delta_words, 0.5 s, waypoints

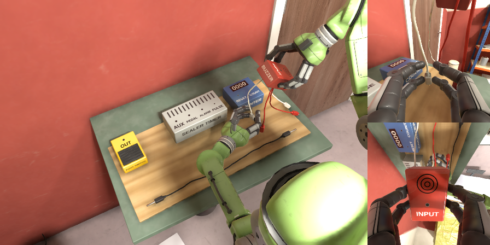R 231 669 664, -67 74 -8, 37 23 -90, 63, tips 19 -41 146, 18 38 146, -18 37 146, -18 -42 146. L 170 851 659, 62 9 78, 79 0 -62, 14, tips 19 15 147, 18 -15 146, -18 -15 146, -18 15 146. Base. Camera 956, -6 80 60, 100 8 0

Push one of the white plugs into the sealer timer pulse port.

R right 1 up 2 tipaway 0 close 14t500530492i501457484m501457484r501543487 L right 1 up 1 near 1 tipaway 0 open 2t500501500i500499500m500498501r500501500 B500500500
